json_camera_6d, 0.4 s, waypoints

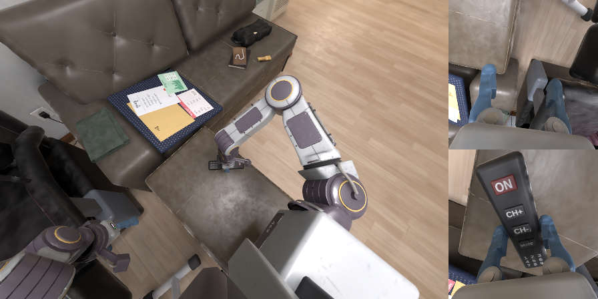R 14 71 710, 0 36 93, 2 93 -36, 45. L -285 233 412, 0 36 93, -68 69 -27, 72. Base. Camera 794, 0 -36 -93
{"right": {"position": [0.014, 0.071, 0.710], "rotation": [1.000, -0.016, 0.010, 0.018, 0.931, -0.364], "gripper": 0.045}, "left": {"position": [-0.285, 0.233, 0.412], "rotation": [0.738, 0.630, -0.244, -0.675, 0.688, -0.266], "gripper": 0.072}, "base": [0.000, 0.000, 0.000]}

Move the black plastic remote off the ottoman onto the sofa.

{"right": {"position": [0.110, -0.063, 0.754], "rotation": [0.981, 0.181, -0.074, -0.196, 0.914, -0.356], "gripper": 0.035}, "left": {"position": [-0.285, 0.233, 0.412], "rotation": [0.738, 0.629, -0.245, -0.675, 0.688, -0.267], "gripper": 0.072}, "base": [0.000, 0.000, 0.000]}
